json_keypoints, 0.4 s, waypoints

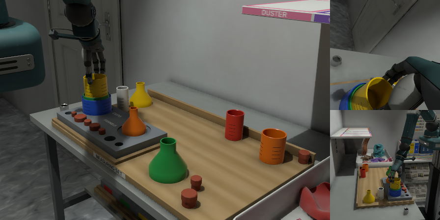R 474 375 164, 1 -1 -100, 75 66 0, 64, tips 15 6 125, 21 85 126, 4 85 125. Base. Camera -62 -587 477, 61 71 -37, 76 -65 1
{"arm": {"points": [473.1, 376.0, 283.8, 442.2, 347.2, 163.8, 505.5, 403.0, 163.8], "thumb": [15.4, 5.6, 124.6], "index": [21.0, 84.9, 125.6], "middle": [3.7, 85.1, 125.4]}, "base": [0.0, 0.0, 0.000]}

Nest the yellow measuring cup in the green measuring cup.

{"arm": {"points": [473.4, 374.9, 273.0, 448.0, 351.3, 153.0, 500.1, 397.3, 153.1], "thumb": [15.5, 18.8, 124.5], "index": [21.3, 75.6, 125.1], "middle": [3.9, 81.3, 125.0]}, "base": [0.2, 0.0, 0.000]}
